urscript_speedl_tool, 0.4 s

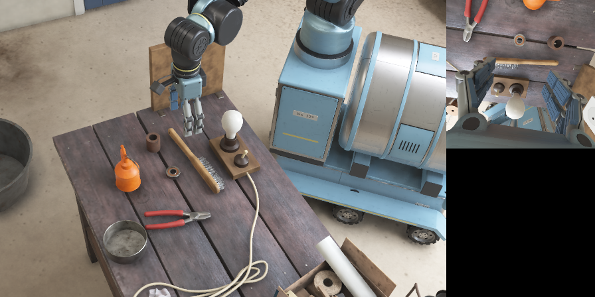R -31 1067 1055, 0 100 0, -38 0 92, 90. Camera 1271, 5 75 66, 100 -6 0

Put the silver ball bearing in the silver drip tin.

speedl(in_tool([0.035, -0.022, 0.156, 0.01, 0.01, 0.00]), a=5)
rq_move(100)
